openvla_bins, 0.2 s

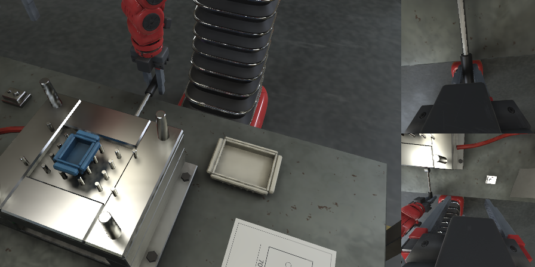R -357 -239 619, -1 58 82, -94 -27 19, 80. L -118 -120 857, 0 55 84, -94 -28 18, 21. Camera 670, 1 -58 -82

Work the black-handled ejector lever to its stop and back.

128 128 128 128 128 128 255 128 125 123 130 130 127 0
